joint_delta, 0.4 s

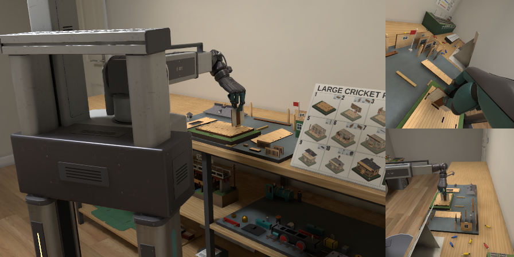R joints -1 86 141 -37 -100 110, 644 -104 129, 0 -4 -100, -36 -93 4, 0, tips 15 40 122, 23 56 121, 6 55 123, -8 29 66, -17 31 58. Torso joints 715. Base. Camera -1029 -689 550, 87 41 -27, 42 -91 -5

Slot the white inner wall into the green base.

R503499496511502497499t501507497i500498499m499495498r500500498l501500501 B500500500
